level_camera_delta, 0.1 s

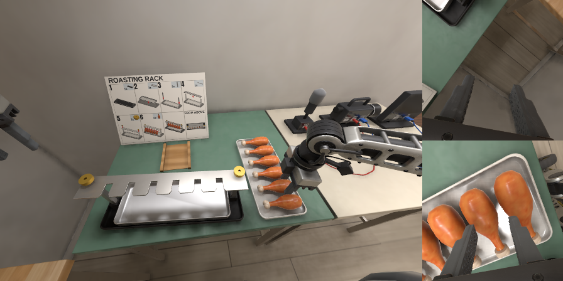R 243 423 214, 0 100 -1, -12 0 -99, 40. L -458 252 214, 0 100 -1, -85 0 -53, 45. Base. Head -4 46. Camera 504, 0 72 69, 100 0 0

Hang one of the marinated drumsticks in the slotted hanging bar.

R499497498501500500500 L498497497501500500500 B466498550 E501499
